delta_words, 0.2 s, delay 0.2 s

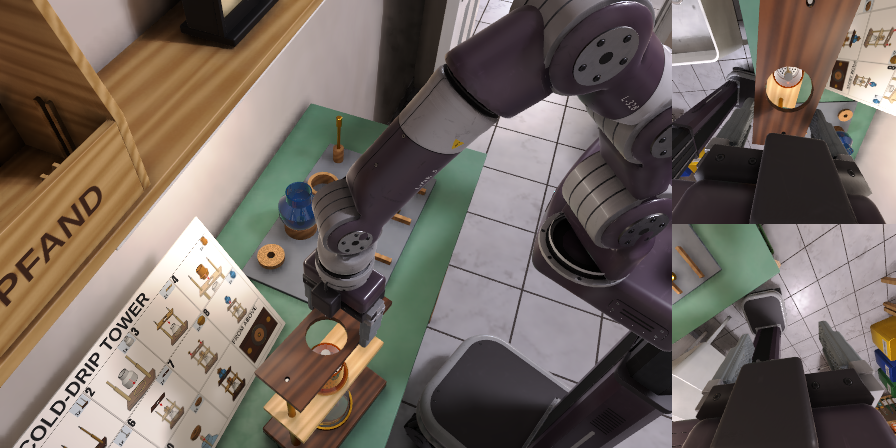R 448 681 937, 0 100 0, 67 0 74, 94. L 17 660 351, 0 100 0, -78 0 62, 80. Base. Camera 959, 1 79 61, 100 -1 0

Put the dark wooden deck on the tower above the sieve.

R right 0 L left 1 down 9 away 1 tipaway 0 close 9 B500500500
